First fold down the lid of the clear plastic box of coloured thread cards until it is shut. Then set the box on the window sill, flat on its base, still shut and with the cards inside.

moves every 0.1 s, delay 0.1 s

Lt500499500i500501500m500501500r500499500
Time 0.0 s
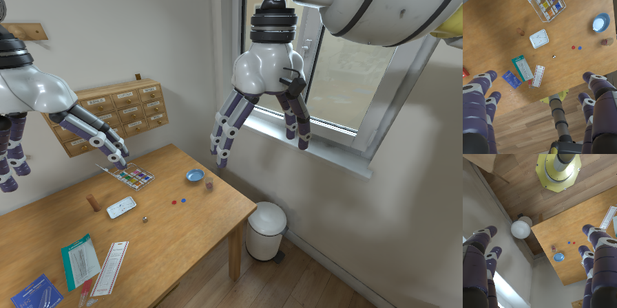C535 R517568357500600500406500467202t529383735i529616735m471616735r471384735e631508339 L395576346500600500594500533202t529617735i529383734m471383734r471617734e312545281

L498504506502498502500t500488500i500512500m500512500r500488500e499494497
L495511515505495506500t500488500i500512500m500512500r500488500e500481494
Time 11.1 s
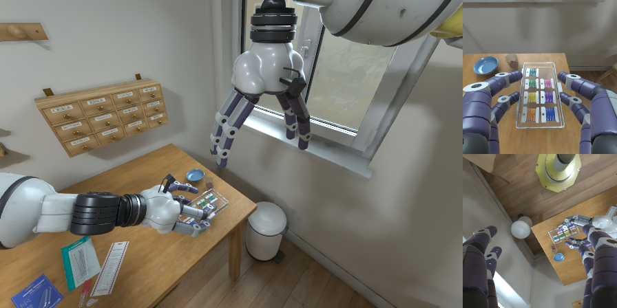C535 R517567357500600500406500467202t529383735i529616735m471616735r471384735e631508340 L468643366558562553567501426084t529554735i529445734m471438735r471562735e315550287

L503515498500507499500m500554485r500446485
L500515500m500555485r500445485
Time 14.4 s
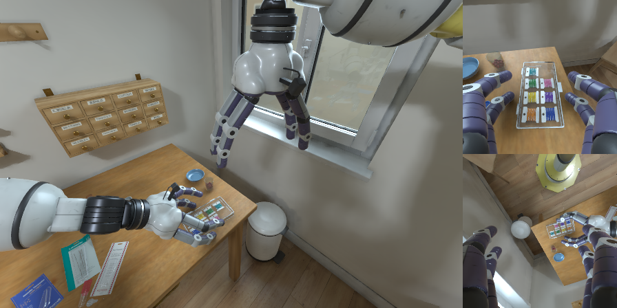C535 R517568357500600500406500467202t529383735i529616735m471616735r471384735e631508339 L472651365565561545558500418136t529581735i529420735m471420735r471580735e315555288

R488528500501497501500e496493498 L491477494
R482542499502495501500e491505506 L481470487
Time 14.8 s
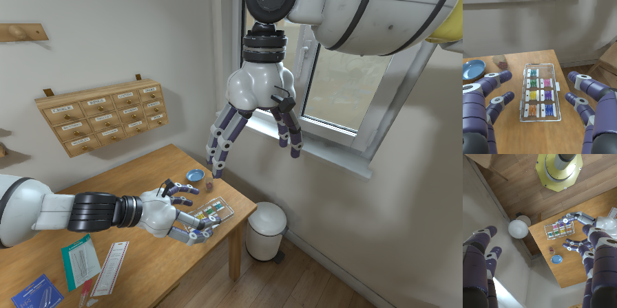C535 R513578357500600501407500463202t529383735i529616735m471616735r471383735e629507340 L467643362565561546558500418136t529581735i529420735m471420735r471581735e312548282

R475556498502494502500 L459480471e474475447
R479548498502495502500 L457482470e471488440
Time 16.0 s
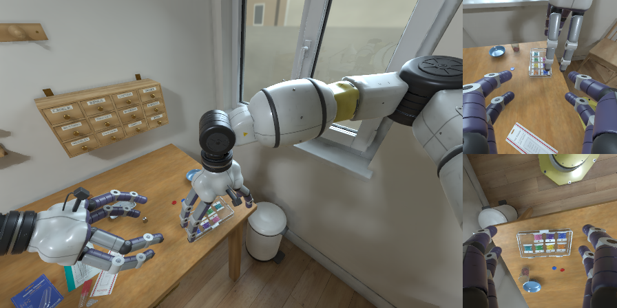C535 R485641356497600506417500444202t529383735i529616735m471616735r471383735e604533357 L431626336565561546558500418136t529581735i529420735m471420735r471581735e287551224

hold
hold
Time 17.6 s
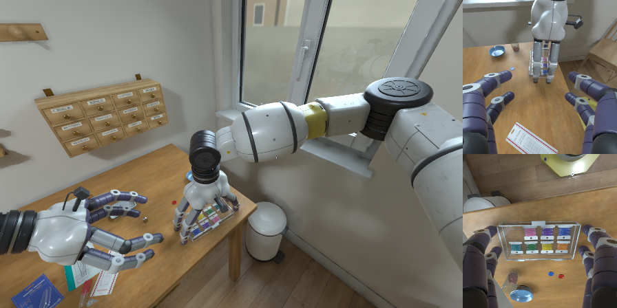C535 R475656365495600507420500440202t529383735i529616735m471616735r471383735e594544361 L431626336565561545558500418136t529581735i529420735m471420735r471581735e287551224

Rt500512500i500488500m500488500r500512500
Rt500511500i500489500m500489500r500511500
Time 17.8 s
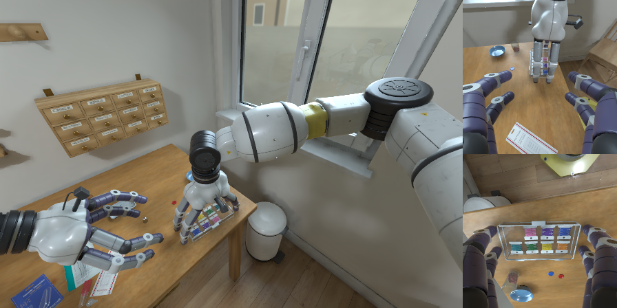C535 R475656365494600507420500440202t529385735i529615735m471615735r471385735e594544361 L431626336565561545558500418136t529581735i529420735m471420735r471581735e287551224

Rt500508500i500496500m500496500r500504500
Rt500499502i500494502m500494502r500506502
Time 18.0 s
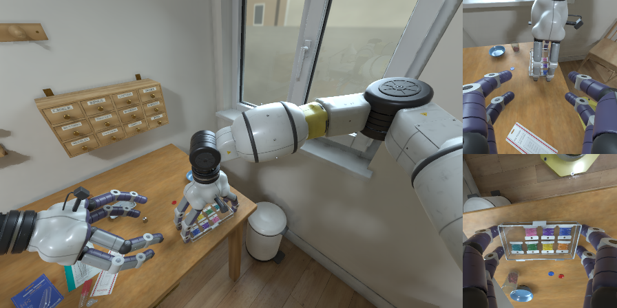C535 R475656365494600507420500440187t529394735i529606735m471606735r471394735e594544361 L431626336565561545558500418136t529581735i529420735m471420735r471581735e287551224

Rt500509504i500477505m500477505r500522505
Rt500521506i500461506m500461506r500537506
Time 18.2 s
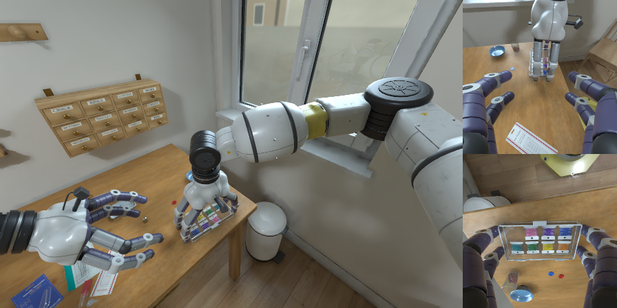C535 R475656365494600507420500440187t529394735i529607735m471607735r471394735e594544361 L431626336565561545558500418136t529581735i529420735m471420735r471581735e287551224

Rt500526504i500459505m500459505r500543505
R500500500t500525504
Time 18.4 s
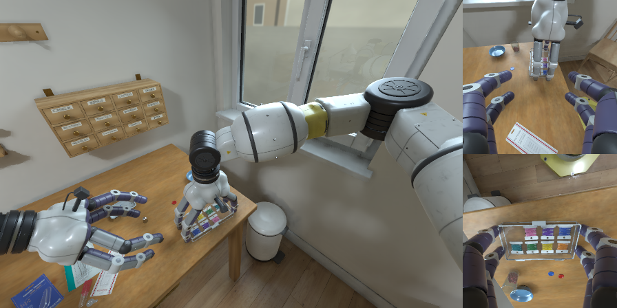C535 R475656365495600507420500440184t529394736i529603736m471603736r471395735e594544361 L431626336565561545558500418136t529581735i529420735m471420735r471581735e287551224

hold
hold
R502487497500501500500e504490498
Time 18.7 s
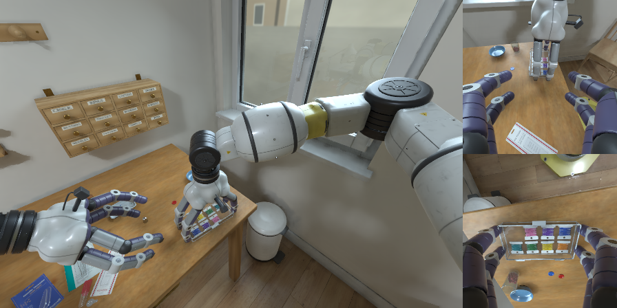C535 R475656365495600507420500440183t529394736i529603736m471604736r471395735e594544361 L431626336565561545558500418136t529581735i529420735m471420735r471581735e287551224

R505474495500502500500e508482496
R510464496500504500500e514477494
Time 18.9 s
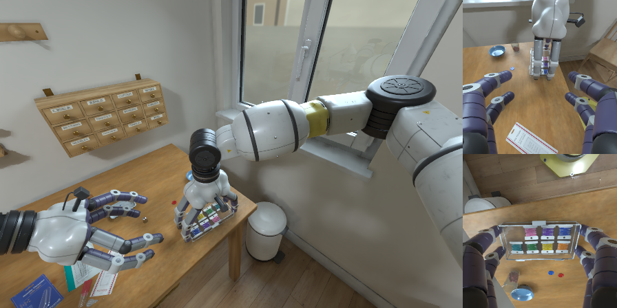C535 R476653364494600507419500441183t529394736i529603736m471604736r471395735e595543360 L431626336565561545558500418136t529581735i529419735m471420735r471581735e287551224

R517464501500506500500
R526469513499510500500
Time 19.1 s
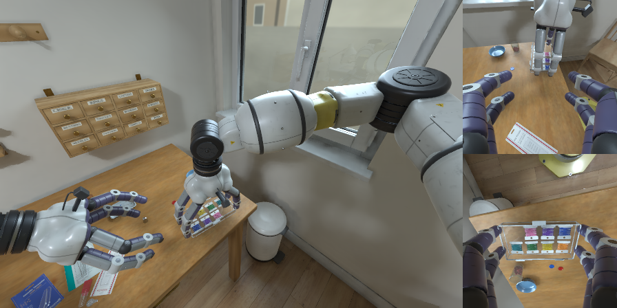C535 R478645363494600508417500444183t529394736i529603736m471604736r471395735e597538359 L431626336565561545558500418136t529581735i529420735m471420735r471581735e287551224

R534474523499513500500
R541482530499515499500
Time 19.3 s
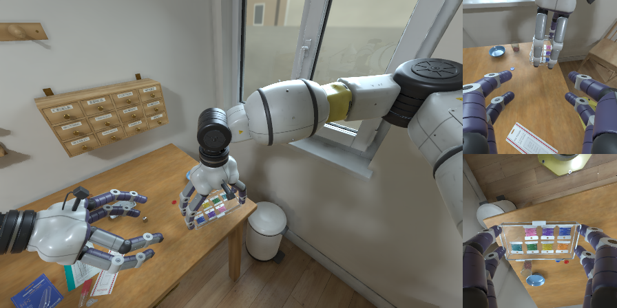C535 R484639367494599509413499451183t529394736i529603736m471604736r471395735e603534358 L431626336565561546558500418136t529581735i529420735m471420735r471581735e287552224

R543486535499517499500
R543488537499518499500
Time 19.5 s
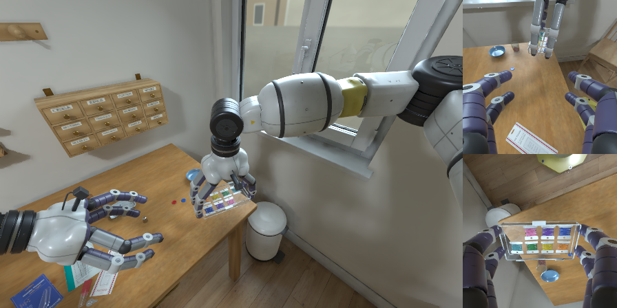C535 R493635373495600509408499461183t529394736i529603736m471604736r471395735e611532356 L430626336565561546558500418136t529581735i529420735m471420735r471581735e287552224

R544489538500518499500e529495491
R544490537500517499500e527493490
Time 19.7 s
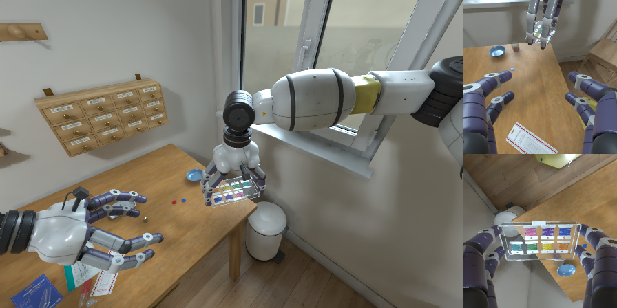C535 R502632381496600508403498474183t529394736i529603736m471604736r471395735e619532354 L430626336565561546558500418136t529581735i529420735m471420735r471581735e287552224

R545489538500517499500
R544489538500518498500
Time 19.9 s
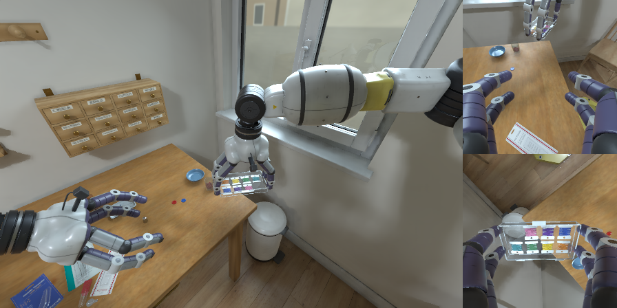C535 R512630389497600508401498487183t529394736i529603736m471604736r471395735e625531352 L431626336565561546558500418136t529581735i529420735m471420735r471581735e287552224

R544490538501518498500
R542490536501517499500
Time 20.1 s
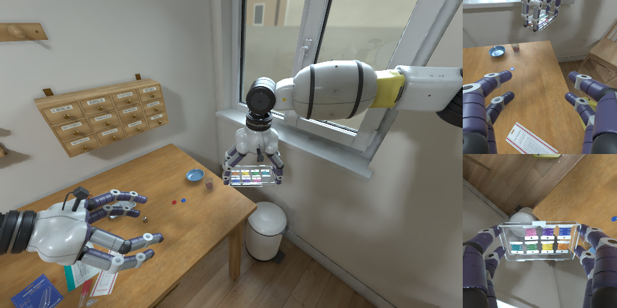C535 R521628397498600508400498500183t529394736i529603736m471604736r471395735e631531350 L430626336565561546558500418136t529581735i529420735m471420735r471581735e287552224

R544489537501517499500
R544489538501517498500e514495492
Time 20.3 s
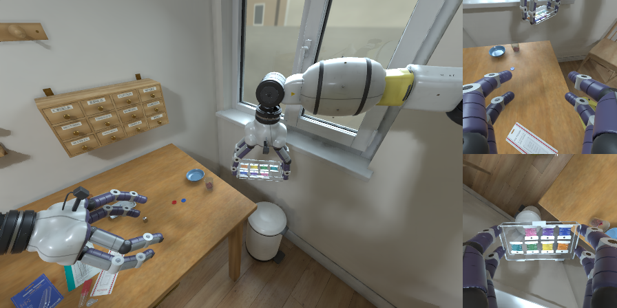C535 R530626405499600508401498513183t529394736i529603736m471604736r471395735e636531348 L431626336565561546558500418136t529581735i529420735m471420735r471581735e287552224

R543489538501517498500e511495493
R544489537501518498500e510496494
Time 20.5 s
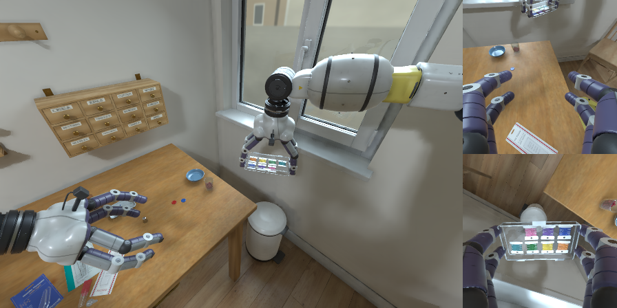C535 R540624413501600508403499526183t529394736i529603736m471604736r471395735e639531346 L431626336565561546558500418136t529581735i529420735m471420735r471581735e287551224

R544490537501518499500e508496495
R542491536501517499500e501481493
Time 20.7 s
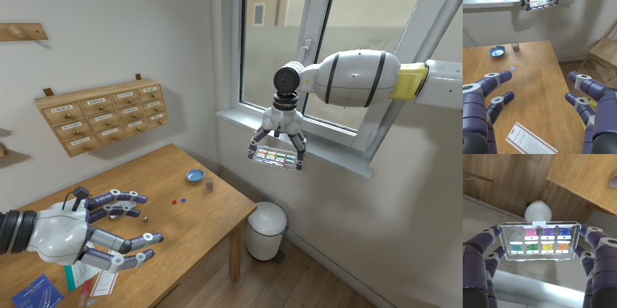C535 R549621421502600507408499539183t529394736i529603736m471604736r471395735e642531345 L431626336565561546558500418136t529581735i529420735m471420735r471581735e287552224

R542490537502517498500e493467491
R541489537502516498500e491469492
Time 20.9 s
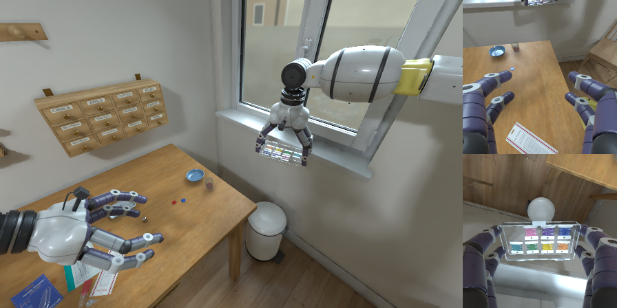C535 R559620429503600506414499550183t529394736i529603736m471604736r471395735e643528344 L431626336565561546558500418136t529581735i529420735m471420735r471581735e287551224

R539492534502513498500t500523504r500544505e493484497
R538497534502511498500e496496500
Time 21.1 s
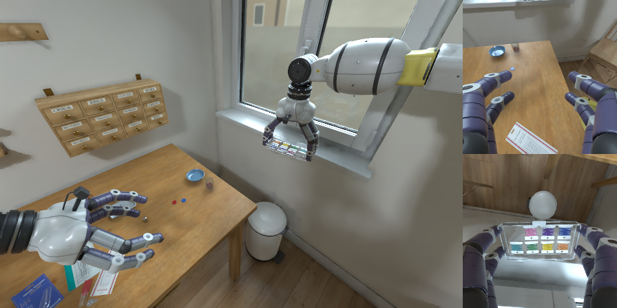C535 R567618436504600506420500560183t529394736i529603736m471604736r471395735e641522342 L431626336565561546558500418136t529581735i529420735m471420735r471581735e287551225

R535501532502509499500e497504503
R531504529502507499500
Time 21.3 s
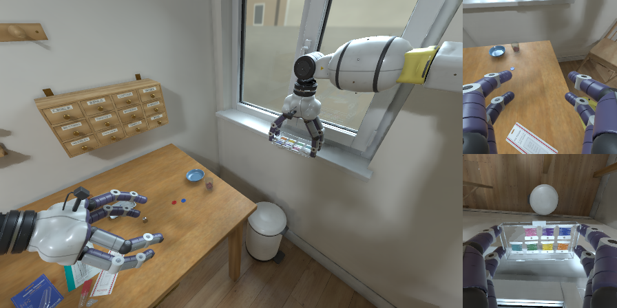C535 R575617443505600505425500566183t529394736i529603736m471604736r471395735e639521343 L431626336565561545558500418136t529581735i529420735m471420735r471581735e287551224

R527508527502504498500
R525511525502502498500
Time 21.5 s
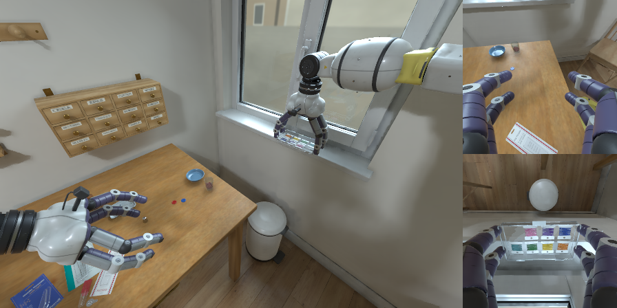C535 R582618449504600505428500569183t529394736i529603736m471604736r471395735e639523344 L431626336565561545558500418136t529581735i529420735m471420735r471581735e287551224

R523512524
R519513520502501499500
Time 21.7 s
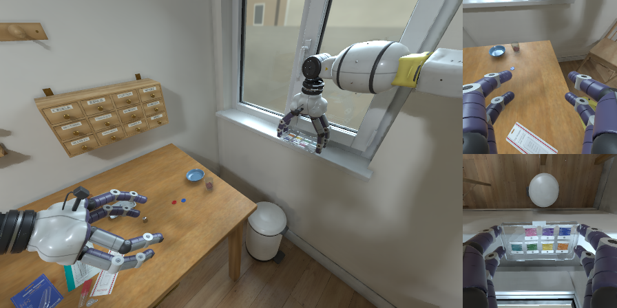C535 R587620454505600505429500570183t529394736i529603736m471604736r471395735e637526345 L431626336564561545558500418136t529581735i529420735m471420735r471581735e287551224

R516513517
R511513512
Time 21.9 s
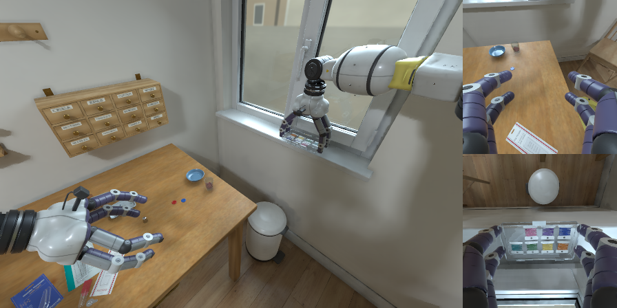C535 R591623459505600505429500571183t529394736i529603736m471604736r471395735e636529347 L431626336564561545558500418136t529581735i529420735m471420735r471581735e287551224

R508512509
R505511506
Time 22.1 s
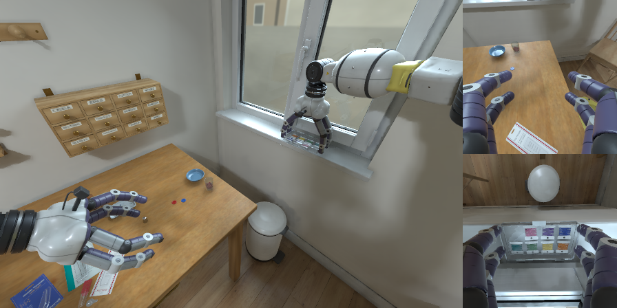C535 R594626461505600505429500571183t529394736i529603736m471604736r471395735e635531348 L431626336564561545558500418136t529581735i529420735m471420735r471581735e287551224

R504510505
R502507503
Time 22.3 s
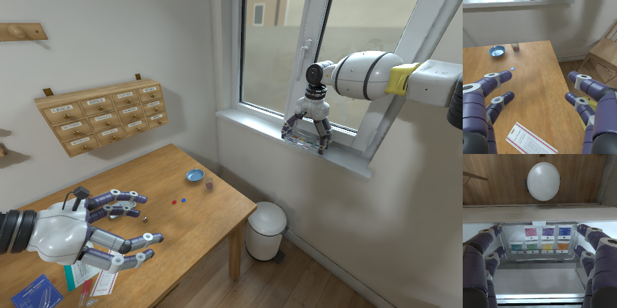C535 R595628462505600506429500571183t529394736i529603736m471604736r471395735e635533349 L431626336565561545558500418136t529581735i529420735m471420735r471581735e287551224

hold
hold
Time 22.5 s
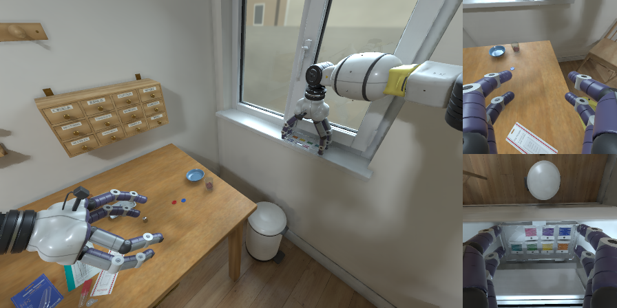C535 R595628463506600506429500571183t530394736i529603736m471604736r471395735e635533349 L431626336565561545558500418136t529581735i529420735m471420735r471581735e287551224

hold
R502502502
R504502504
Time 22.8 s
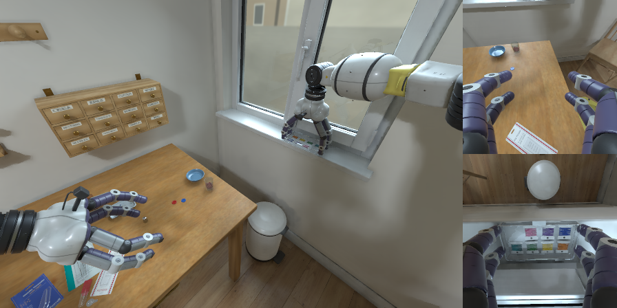C535 R595628463506600506429500571183t530394736i529603736m471604736r471395735e635533349 L431626336565561545558500418136t529581735i529420735m471420735r471581735e287551224

hold
R501502501500500500500
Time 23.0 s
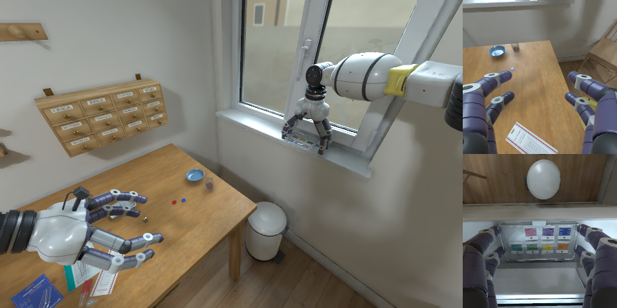C535 R596628464506600506429500571183t530394736i529603736m471604736r471395735e634533349 L431626336565561545558500418136t529581735i529420735m471420735r471581735e287551224

hold
hold
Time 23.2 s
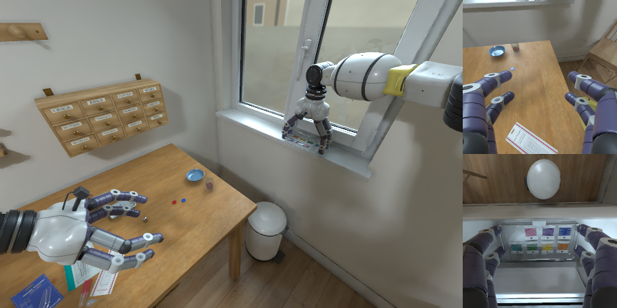C535 R596628464506600506429500571183t530394736i529603736m471604736r471395735e634534349 L431626336565561545558500418136t529581735i529420735m471420735r471581735e287551224

R500500500
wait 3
Rt500519504i500466505m500465505r500538506
Rt500508502i500486503m500486503r500516504
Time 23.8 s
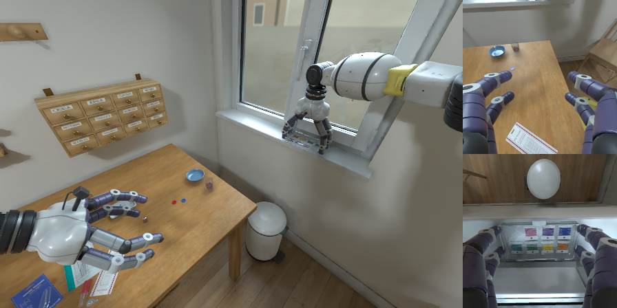C535 R596628464506600506429500571186t530393736i529604736m471605736r471394735e634534349 L431626336565561545558500418136t529581735i529420735m471420735r471581735e287551224

Rt500499500i500501500m500501500r500499500
Rt500497500i500503500m500503500r500497500
Rt500496500i500504500m500504500r500496500
Rt500496501i500510500m500510500r500491500
Rt500493499
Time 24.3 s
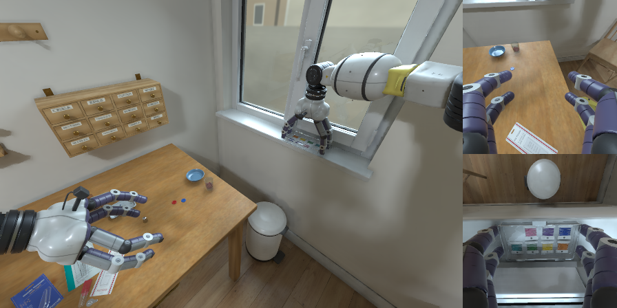C535 R596628464506600506429500571193t530390736i529608736m471608736r471390735e634534349 L431626336565561545558500418136t529581735i529420735m471420735r471581735e287551224

Ri500506499m500505499
Rm500501499
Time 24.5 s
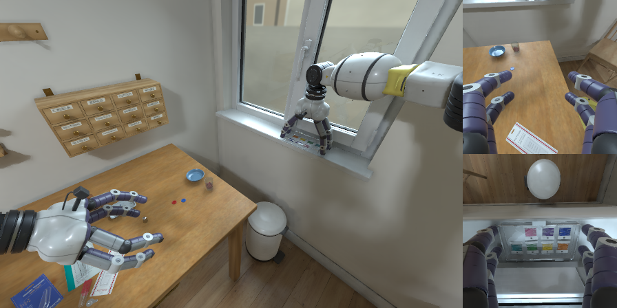C535 R596628464506600506429500571202t530385736i529616735m471616735r471384735e634534349 L431626336565561545558500418136t529581735i529420735m471420735r471581735e287551224

Rt500499499
hold
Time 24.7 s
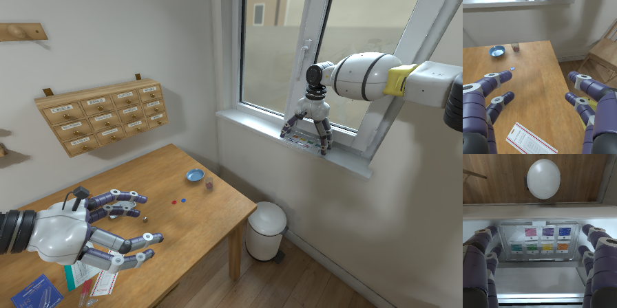C535 R596628464506600506429500571202t530383735i529616735m471616735r471383735e634534349 L431626336565561545558500418136t529581735i529420735m471420735r471581735e287551224

Rm500501500
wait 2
R500491500
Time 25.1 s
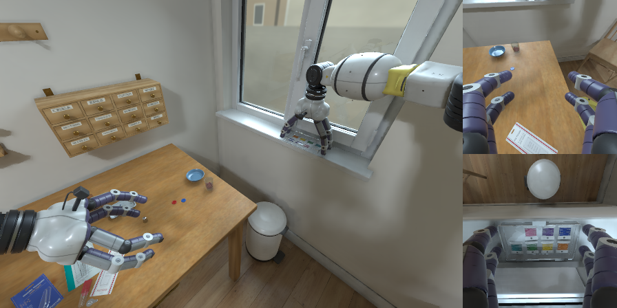C535 R596628464506600506429500571202t530383735i529617735m471617734r471383735e634534349 L431626336565561545558500418136t529581735i529420735m471420735r471581735e287551224

R499480499
R494470494
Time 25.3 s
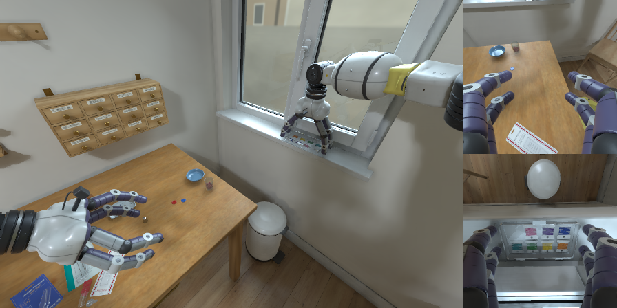C535 R596626464506600506429500571202t530383735i529617735m471617734r471383735e634533349 L431626336565561545558500418136t529581735i529420735m471420735r471581735e287551224

R488466488
R478469478
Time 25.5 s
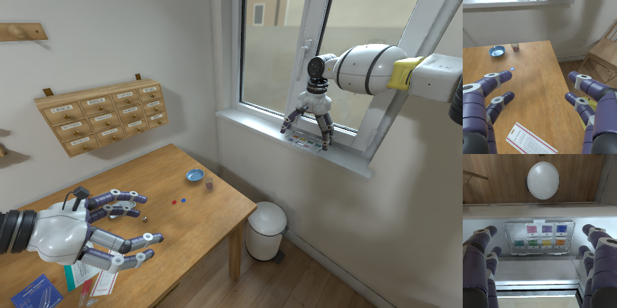C535 R595619462506600507429499571202t530383735i529617735m471617734r471383735e635530348 L431626336565561545558500418136t529581735i529420735m471420735r471581735e287551224

R469474469
R466480465
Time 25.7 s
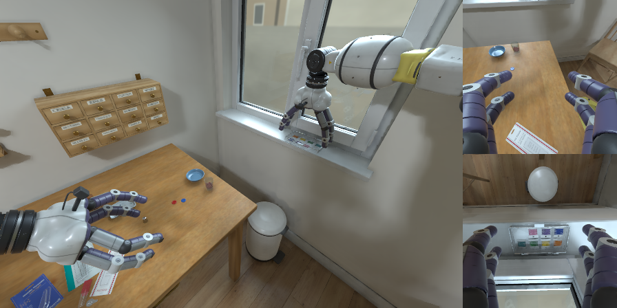C535 R589613457506600507429499571202t530383735i529617735m471617734r471383735e636526346 L431626336565561545558500418136t529581735i529420735m471420735r471581735e287551224

R467482467e500477490
R470484471e489464488
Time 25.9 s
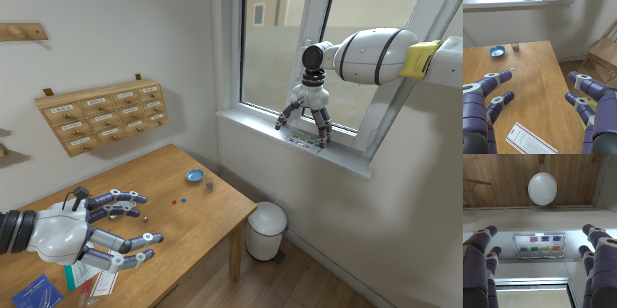C535 R582609450507599508430499571202t530383735i529617735m471617734r471383735e638521343 L431626336565561545557500418136t529581735i529420735m471420735r471581735e287552224

R475486476e480455486
R484490483e481464489
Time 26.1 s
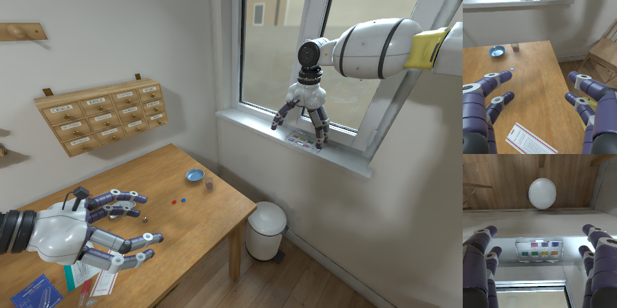C535 R576606444507599508430499571202t530383735i529617735m471617734r471383735e637514340 L431626336565561545558500418136t529581735i529420735m471420735r471581735e287552224

R494496493e490485495
Re497499500
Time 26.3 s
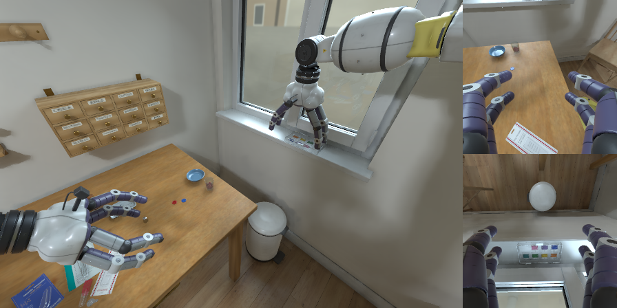C535 R573604441507599508429499571202t530383735i529617735m471617734r471383735e633505338 L431626336565561545558500418136t529581735i529420735m471420735r471581735e287552225

hold
hold
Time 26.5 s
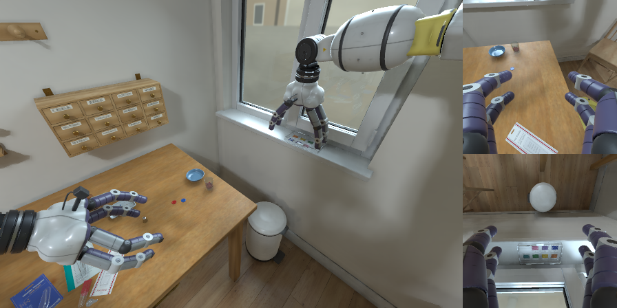C535 R573604441506600507429500571202t530383735i529617735m471617734r471383735e632504337 L431626336565561545558500418136t529581735i529420735m471420735r471581735e287551224

hold
R500500500
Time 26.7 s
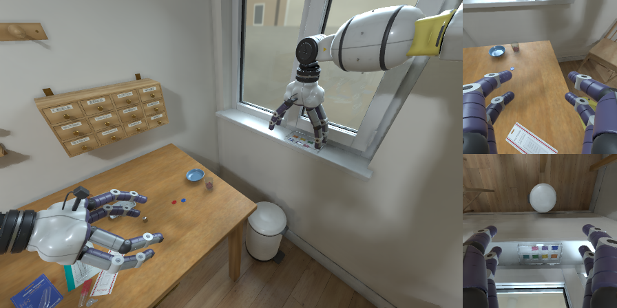C535 R573604441506600506429500571202t530383735i529617735m471617734r471383735e632504337 L431626336565561545558500418136t529581735i529420735m471420735r471581735e287551224

hold
R499500500
hold
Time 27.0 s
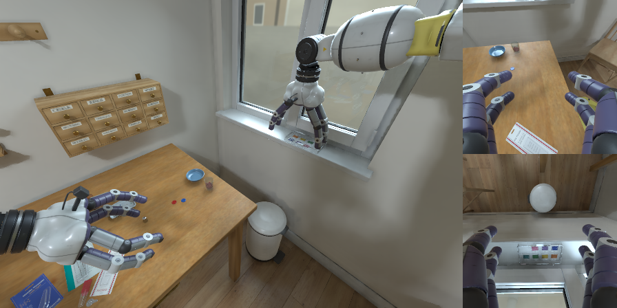C535 R573604441506600506429500571202t530383735i529617735m471617734r471383735e632505337 L431626336565561545558500418136t529581735i529420735m471420735r471581735e287551224

hold
hold
